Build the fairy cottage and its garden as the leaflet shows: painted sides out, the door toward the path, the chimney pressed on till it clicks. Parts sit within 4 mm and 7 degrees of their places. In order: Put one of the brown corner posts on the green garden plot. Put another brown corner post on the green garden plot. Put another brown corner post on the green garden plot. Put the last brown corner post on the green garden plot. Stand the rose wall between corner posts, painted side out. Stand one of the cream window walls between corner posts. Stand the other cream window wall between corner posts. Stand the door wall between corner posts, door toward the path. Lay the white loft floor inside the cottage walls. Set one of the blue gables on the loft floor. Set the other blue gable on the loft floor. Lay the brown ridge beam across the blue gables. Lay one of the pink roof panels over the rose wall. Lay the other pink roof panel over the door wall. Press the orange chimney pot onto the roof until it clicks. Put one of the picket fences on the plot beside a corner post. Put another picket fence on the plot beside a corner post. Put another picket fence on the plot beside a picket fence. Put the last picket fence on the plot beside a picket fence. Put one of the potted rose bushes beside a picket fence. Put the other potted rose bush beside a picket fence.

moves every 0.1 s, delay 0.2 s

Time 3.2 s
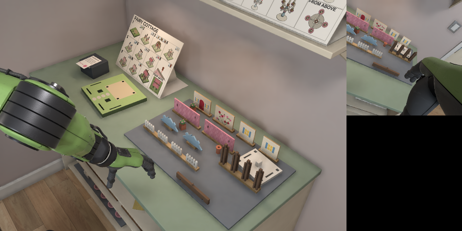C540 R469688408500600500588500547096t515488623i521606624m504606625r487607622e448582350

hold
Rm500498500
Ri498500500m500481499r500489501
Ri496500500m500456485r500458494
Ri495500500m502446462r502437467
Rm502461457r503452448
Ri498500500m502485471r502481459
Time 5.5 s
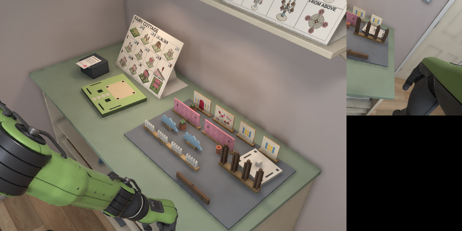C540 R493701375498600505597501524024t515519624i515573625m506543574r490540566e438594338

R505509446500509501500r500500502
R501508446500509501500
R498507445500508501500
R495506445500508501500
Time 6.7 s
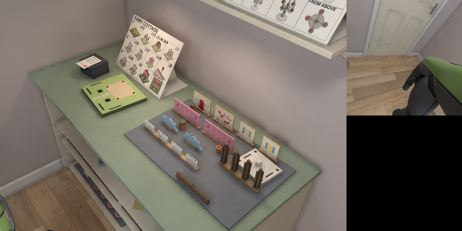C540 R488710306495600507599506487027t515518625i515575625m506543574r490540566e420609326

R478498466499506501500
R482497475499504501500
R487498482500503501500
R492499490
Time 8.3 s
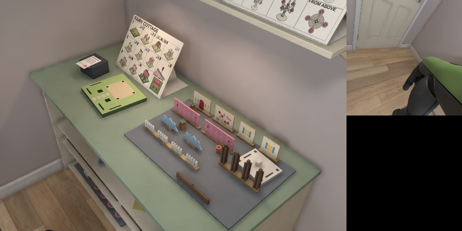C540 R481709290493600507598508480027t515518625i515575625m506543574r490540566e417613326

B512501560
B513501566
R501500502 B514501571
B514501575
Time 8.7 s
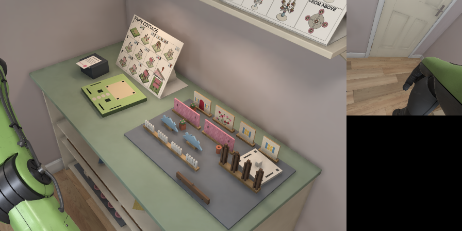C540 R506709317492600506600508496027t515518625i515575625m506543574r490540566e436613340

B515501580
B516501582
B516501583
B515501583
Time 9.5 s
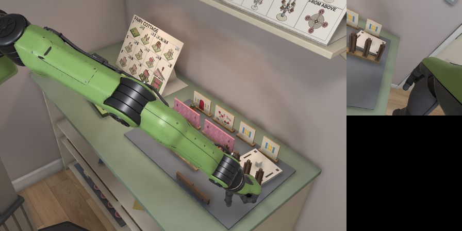C540 R550709410490599501591509541027t515518625i515575625m506543574r490540566e476613398

R500500500 B512501563
B511501557
R499500498 B509501549
B508501540
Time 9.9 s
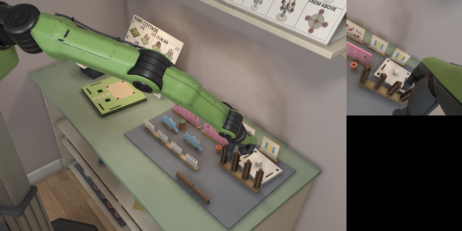C540 R555709455490600499581508559027t515518625i515575625m506543574r490540566e485613429

R500499498 B506501530
B504500521
R500500498 B502500511
R500500497
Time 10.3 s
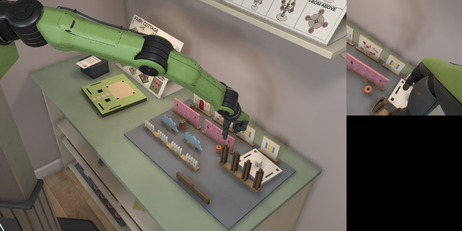C540 R553708479490600498573508567027t515518625i515575625m506543574r490540566e487613448

hold
hold
hold
hold
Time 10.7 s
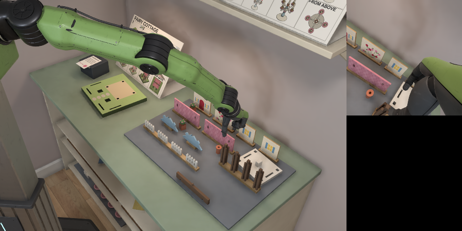C540 R553709481490600498573508568027t515518625i515575625m506543574r490540566e487613451

R500502500
R500507500e500507500
R500512500e500512500
R500511500e500511500
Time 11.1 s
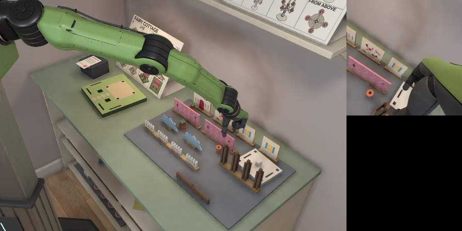C540 R553709481490600498573508568027t515518625i515575625m506543574r490540566e487613451

hold
hold
hold
hold
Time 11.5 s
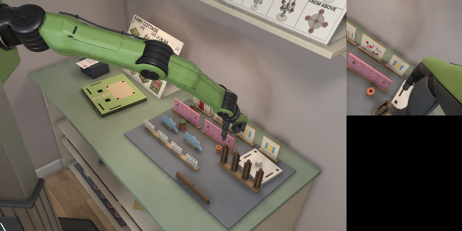C540 R553713481490600498573508568027t515518625i515575625m506543574r490540566e487617451

hold
R499504501500500499500
R498507502500501497500
R498510502501501496500
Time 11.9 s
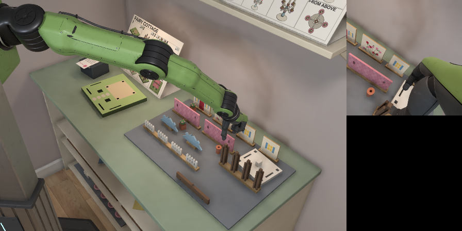C540 R553713481491600498573508568027t515518625i515575625m506543574r490540566e487617451

R498511501501501495500
R498511500501501495500
R499509500501501496500
R500505500
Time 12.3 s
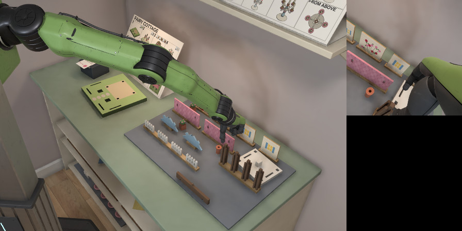C540 R552717482497600499574503567027t515518625i515575625m506543574r490540566e486619449

hold
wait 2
R499500501
hold
hold
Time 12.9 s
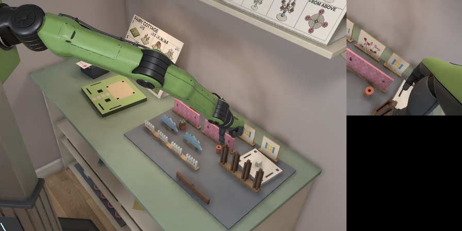C540 R552719482500600500575500567027t515518625i515575625m506543574r490540566e485622447

hold
R500502500
R500508500e500508500
R500517500e500517500
R500523500e500522499
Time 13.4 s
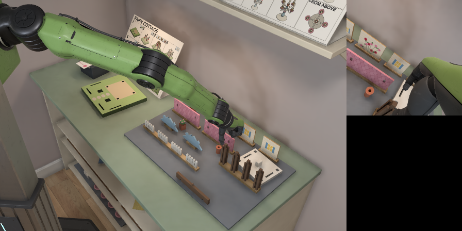C540 R552719482500600500575500567027t515518625i515575625m506543574r490540566e485622447

R500524501e500524500
R500519501e500520501
R500511500e500512501
hold
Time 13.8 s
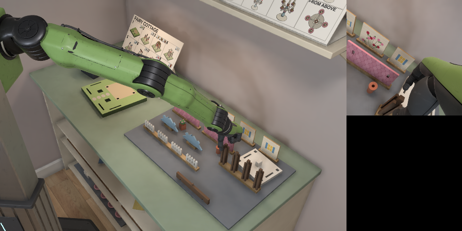C540 R552728482499600500575500567027t515518625i515575625m506543574r490540566e485631447

hold
hold
hold
hold
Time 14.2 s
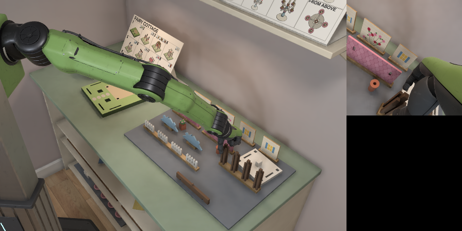C540 R552731482499600500575500567027t515518625i515575625m506543574r490540566e485634447

Rt500507500i500495500
hold
Rt500506500i500495500
Rt500505500i500495500
Rt500505500i500495500
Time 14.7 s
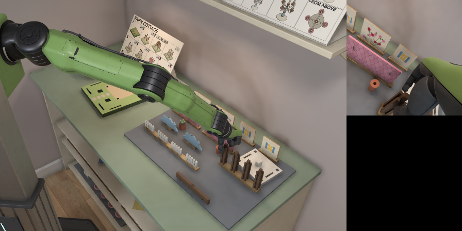C540 R552731482499600500575500567019t515524625i515571625m506543574r490540566e485634447

Rt500505500i500495500
Rt499505500i500495500
Rt499505500i500495500
Rt499505500i500494500
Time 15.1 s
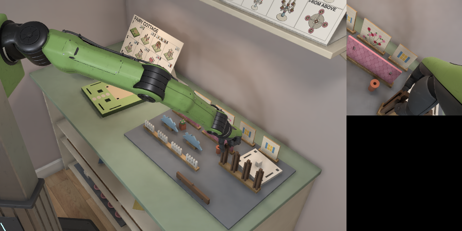C540 R552731482499600500575500567010t516530625i515566626m506543574r490540566e485634447

Rt500502499i500498499
Rt501508497i501492497m500500499r500500499
Rt502515495i502486495m500500497r500500497
Rt502519493i503483494
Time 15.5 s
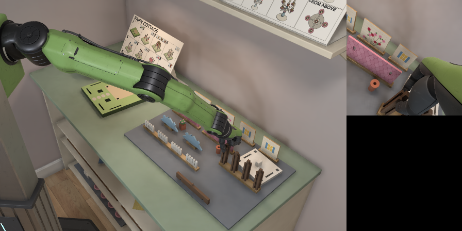C540 R552731482499600500575500567006t515532625i515563626m506543574r490540566e485634447

Rt502518494m500500497r500500497
Rt501511497i501489497m500500497r500500497
Rt501508498i501492498m500500497
Rm500500497r500500497
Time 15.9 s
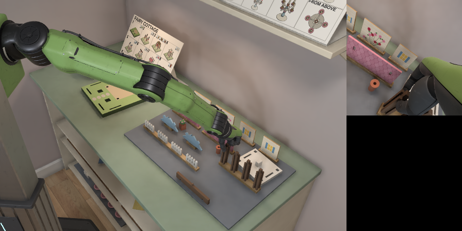C540 R552731482499600500575500567004t515534624i516561625m506544571r490540562e485634447

Rm500500497
Rm500500497r500501497
hold
Rm500500497r500501498
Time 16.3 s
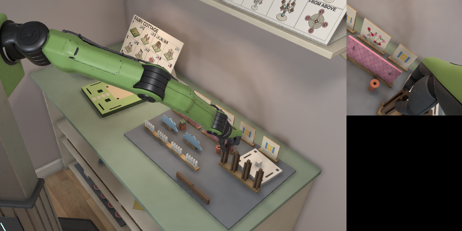C540 R552731482499600500575500567005t515533624i516562625m506544567r490541559e485634447

hold
hold
Rm500501499r500501499
hold
hold
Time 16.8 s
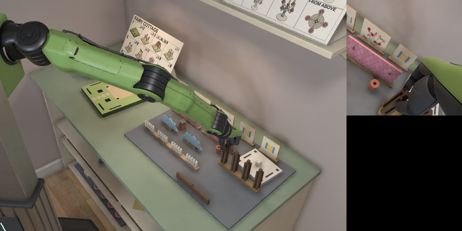C540 R552731482499600500575500567005t515533624i516562625m507545563r490542556e485634447

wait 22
R501497501500500501500
R501494501499500502500
R502493501499500502500
R502492501499500502500
R503489501499499504500
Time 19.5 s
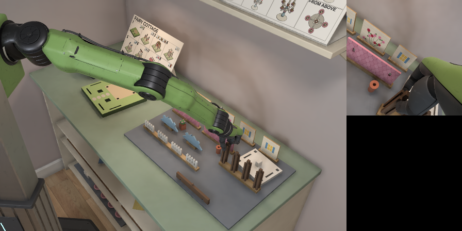C540 R552729482498600499575502567006t515533624i516562625m507545563r490543556e486633448

R504486500499499505500
R505485500500499505500
R505485500500499504500
R503488500500499504500
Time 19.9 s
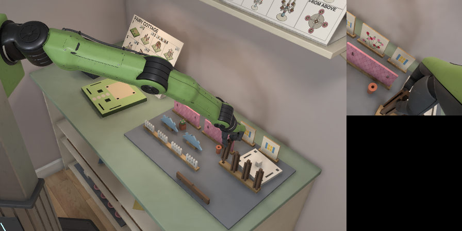C540 R554725482492600498574507567006t515533624i516562625m507545563r490543556e487629451

R502491500
R501495500
hold
hold
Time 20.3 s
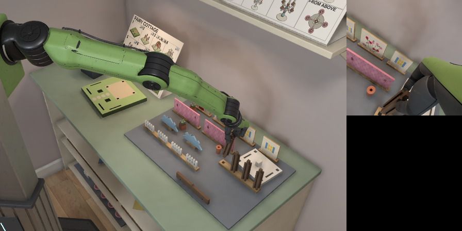C540 R555720482488599498573510568006t515533624i516562625m507545563r490543556e488627453

R501495500500499501500
R503490500500498502500
R505482500501498504500
R505476500501497505500
R505469500501496506500
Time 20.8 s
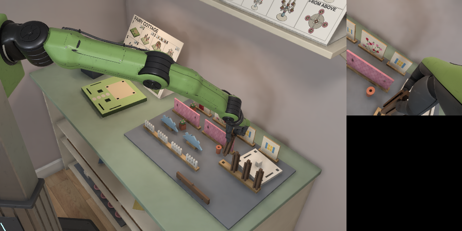C540 R556718482487599498572511569006t515533624i516562625m507545563r490543556e488627454

R505465502501496506500
R507463509502496503500t502510497i501491497
R510466516503496499500t502512496i502489496
R513482522504498494500t501510497i501491497
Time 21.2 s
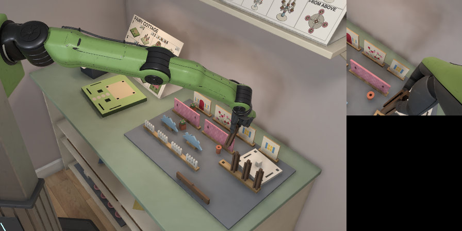C540 R558706482479598499567515573006t515533624i516562625m507545563r490543556e488625457

R514501524504501489500t501508498i501492498
R514510525503502487500t501509497i501491497
R513511524503503487500
R511510523502503487500t501511497i502488497
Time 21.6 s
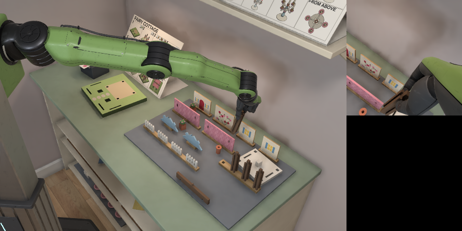C540 R563698491487599503566506575005t515533624i515562625m507545563r490543556e489623461

R508509521502504488500t501513496i502487496
R507508520502504488500t502515495i503485495
R506507519502504488500t501513496i502487496
R504505519501504488500t501508498i501492498
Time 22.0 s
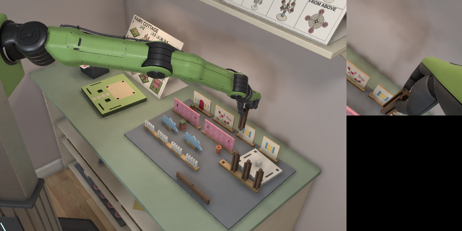C540 R569702501505600507569492572005t515533624i515561625m507545563r490543556e489623461

R502504519501505489500
R500503518501505490500
R498501517500506490500
R497500516500506490500
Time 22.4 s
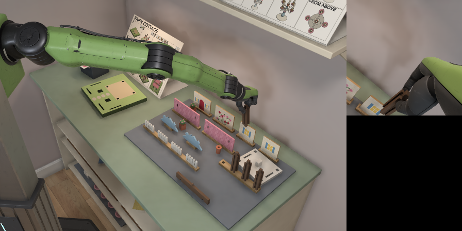C540 R571704509522597507571478567005t515533624i516562625m507545563r490543556e489624461

R495498515500506490500
R493497513500506490500
R492495513500506490500
R491494512500507491500
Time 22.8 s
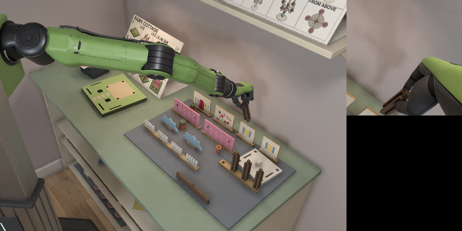C540 R571705516537593505573468561005t515533624i516562625m507545563r490543556e489625461

R489493511500507492500
R487491510499507492500
R485490510499507492500t501509498i501490497
R483490509500507493500t501508498i501491497
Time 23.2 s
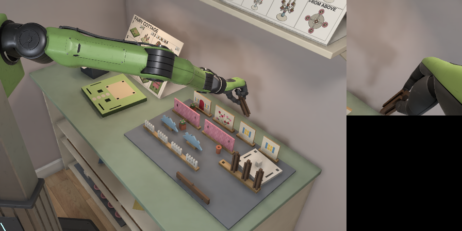C540 R567702520549587501573458553005t515533624i516562625m507545563r490543556e489626460

R481490507500508494500
R480488507500508494500
R478488505499509494500t501511497i502490497
R476487504499509495500t500509498i501492498
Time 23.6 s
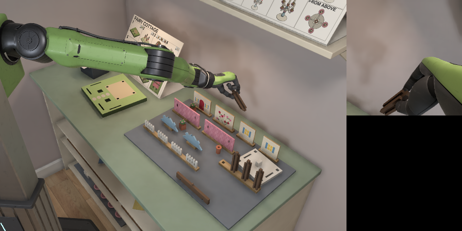C540 R561698524558581494574451546005t515533624i515561625m507545563r490543556e488627461

R474486504500509496500t501511497i502490497
R472485504500508497500t501512496i502488496
R469485503500508498500t501514495i502485495
R467485502500509499500t501516495i502484494
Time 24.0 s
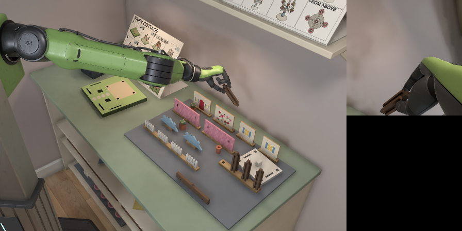C540 R551692526562577486576446536005t515533624i516562625m507545563r490543556e488631460

R465484502500509500500t502518494i503482493
R460484505502508503500i503481493
R454485509503506505500t502519493
R453488515505503508500
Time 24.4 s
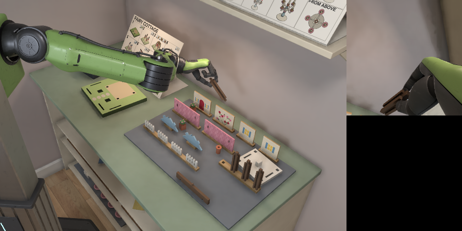C540 R537685527561576479579444526004t515534624i516561625m507545563r490543556e487636460

R454490521507500510500
R456493527509497512500
R458494531510495512500
R459496533510494512500
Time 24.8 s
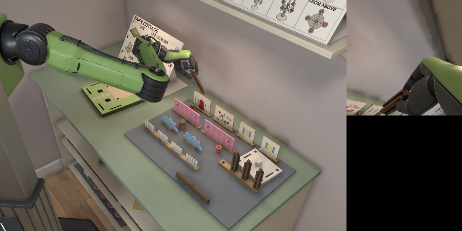C540 R517680533551584482586452518004t515534624i515561625m507545563r490543556e483647463

R461500533509493513500t501512496i502487495
R466513530507493513500t501507498i502492497r500501500
R473528526505495512500t501508498i502491497
R485541515502497511500t501511497i502489497
